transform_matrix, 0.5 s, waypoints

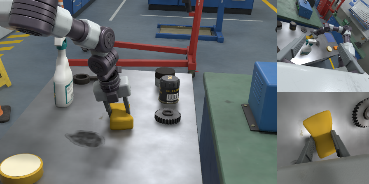R 428 -493 28, 35 9 -93, 76 -62 22, 48. L 320 -84 452, 15 -94 -29, -91 -25 33, 104. Camera -240 -1372 601, 59 70 -41, 77 -64 3
right matrix: 0.554 0.755 0.350 0.428 0.782 -0.617 0.093 -0.493 0.286 0.222 -0.932 0.028; gripper: 0.048
left matrix: 0.388 -0.910 0.148 0.320 -0.216 -0.247 -0.945 -0.084 0.896 0.334 -0.293 0.452; gripper: 0.104

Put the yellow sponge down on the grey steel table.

right matrix: 0.554 0.755 0.352 0.466 0.782 -0.616 0.090 -0.451 0.285 0.225 -0.932 0.028
left matrix: 0.387 -0.910 0.148 0.321 -0.216 -0.246 -0.945 -0.084 0.897 0.334 -0.291 0.451
